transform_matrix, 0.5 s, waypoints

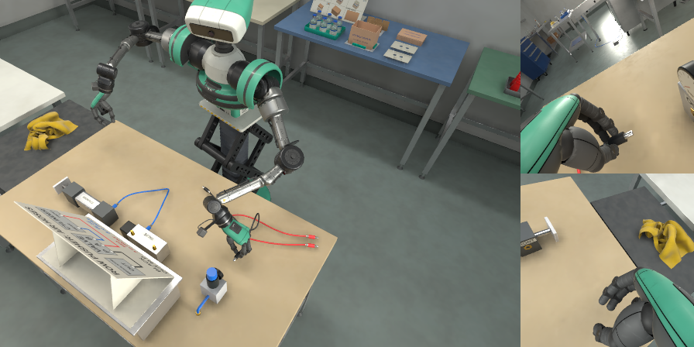R 427 -324 205, -2 43 -90, 63 -70 -34, 25, tips 15 27 124, 24 67 125, 6 67 125, -10 40 66, -22 40 59. L 442 489 63, 6 11 -99, 29 -95 -8, 7, tips 14 -35 125, 24 -58 126, 7 -57 126, -10 -43 56, -22 -42 50. Base. Camera 880 918 1184, -52 -42 -74, -66 75 4
right matrix: 0.778 0.628 -0.020 0.427 0.575 -0.698 0.427 -0.324 0.254 -0.343 -0.904 0.205; gripper: 0.025; thumb: 0.015 0.027 0.124; index: 0.024 0.067 0.125; middle: 0.006 0.067 0.125; ring: -0.010 0.040 0.066; little: -0.022 0.040 0.059
left matrix: 0.954 0.294 0.061 0.442 0.287 -0.952 0.106 0.489 0.090 -0.084 -0.992 0.063; gripper: 0.007; thumb: 0.014 -0.035 0.125; index: 0.024 -0.058 0.126; middle: 0.007 -0.057 0.126; ring: -0.010 -0.043 0.056; little: -0.022 -0.042 0.050
base: 0.000 0.000 0.000

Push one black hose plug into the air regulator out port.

right matrix: 0.778 0.628 -0.021 0.428 0.575 -0.698 0.427 -0.324 0.254 -0.344 -0.904 0.205; middle: 0.006 0.067 0.126; ring: -0.010 0.041 0.066; little: -0.021 0.040 0.059
left matrix: 0.962 0.267 0.057 0.507 0.261 -0.961 0.097 0.496 0.081 -0.079 -0.994 0.049; gripper: 0.000; thumb: 0.017 -0.061 0.115; index: 0.022 -0.045 0.121; middle: 0.006 -0.046 0.120
